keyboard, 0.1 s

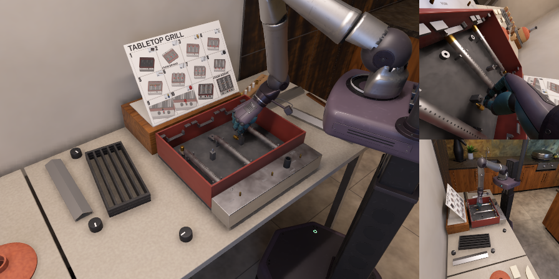R 122 754 964, -19 95 24, -79 0 -62, 0, tips 15 41 124, 16 52 126, 6 44 68, -10 40 60, -21 39 54. Base. Camera 833, 0 64 77, 100 -1 0

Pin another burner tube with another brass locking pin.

> a3 w3 z2 thumb 0 -6 0 index -1 6 0 middle 0 0 2
